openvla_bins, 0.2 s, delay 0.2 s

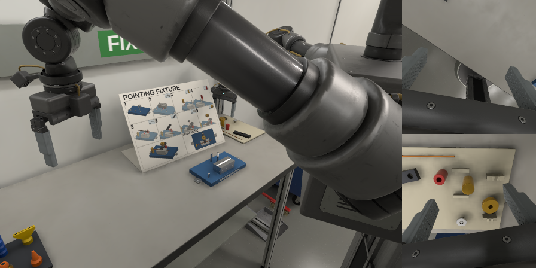R 112 -109 1298, -4 89 46, -85 -27 46, 91. L -258 23 530, -4 89 46, 37 -41 83, 110. Base. Camera 575, 4 -89 -46

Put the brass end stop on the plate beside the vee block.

128 139 133 128 128 128 82 128 128 128 128 128 128 255 128 128 128
